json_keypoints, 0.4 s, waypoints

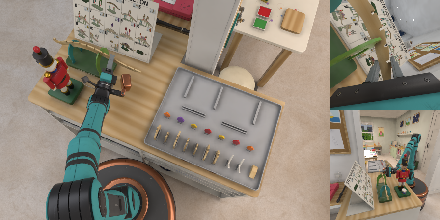R 610 264 136, 98 21 5, 1 -28 96, 30. Base. Camera 136 -189 1146, 32 13 -94, 39 -92 1
{"arm": {"points": [492.8, 238.6, 129.0, 609.8, 270.9, 111.4, 610.1, 256.9, 159.7]}, "base": [0.0, 0.0, 0.000]}

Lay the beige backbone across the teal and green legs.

{"arm": {"points": [493.1, 239.6, 128.7, 610.1, 275.5, 98.8, 610.5, 253.9, 171.9]}}
